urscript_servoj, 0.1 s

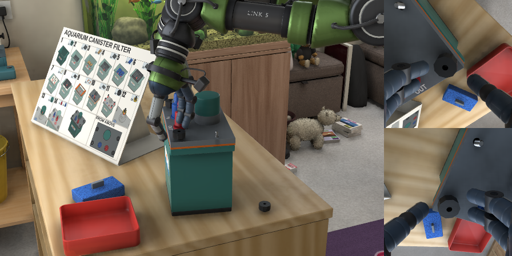R joints -15 35 60 -29 -79 -109, 715 -93 215, -3 15 -99, -60 79 13, 42, tips 0 -30 145, 12 29 147, -12 29 147. L joints -16 35 61 -30 -81 -108, 710 82 215, -3 -15 -99, 59 80 -13, 47, tips 0 30 145, 12 -29 146, -12 -39 147. Torso joints 845. Base. Camera 666 1128 672, 0 -92 -40, -100 0 -2
servoj([-0.2573, 0.6123, 1.0557, -0.5080, -1.3835, -1.9108]) # right
rq_move(170) # right
set_thumb([0.000, -0.030, 0.145]) # right
set_index([0.012, 0.029, 0.147]) # right
set_middle([-0.012, 0.029, 0.147]) # right
servoj([-0.2816, 0.6053, 1.0664, -0.5185, -1.4050, -1.8772]) # left
rq_move(160) # left
set_thumb([0.000, 0.030, 0.145]) # left
set_index([0.012, -0.029, 0.146]) # left
set_middle([-0.012, -0.039, 0.147]) # left
set_torso([0.845])
set_base([0.000, 0.000, 0.0000])

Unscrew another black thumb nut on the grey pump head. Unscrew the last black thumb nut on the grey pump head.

servoj([-0.2611, 0.6177, 1.0493, -0.5236, -1.3944, -1.8778]) # right
rq_move(177) # right
set_thumb([0.000, -0.025, 0.144]) # right
set_index([0.012, 0.024, 0.145]) # right
set_middle([-0.012, 0.025, 0.146]) # right
servoj([-0.2858, 0.5872, 1.0902, -0.5159, -1.3855, -1.9329]) # left
rq_move(175) # left
set_thumb([0.000, 0.026, 0.145]) # left
set_index([0.012, -0.025, 0.146]) # left
set_middle([-0.012, -0.031, 0.147]) # left
set_base([0.000, 0.000, 0.0005])
